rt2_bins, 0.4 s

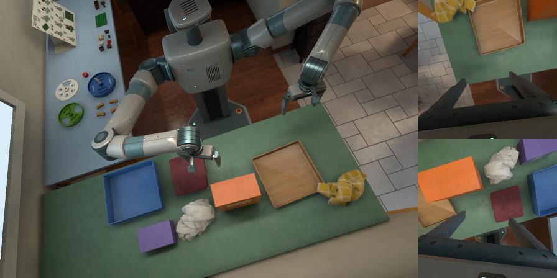R 550 -111 309, -1 0 -100, -41 -91 1, 128. L 426 361 297, 0 0 -100, 0 -100 0, 128. Base. Camera 870 -8 1244, -40 -5 -91, 23 96 -16

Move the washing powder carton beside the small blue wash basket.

0 152 145 130 127 127 77 0 128 128 128 128 128 128 0 128 128 128
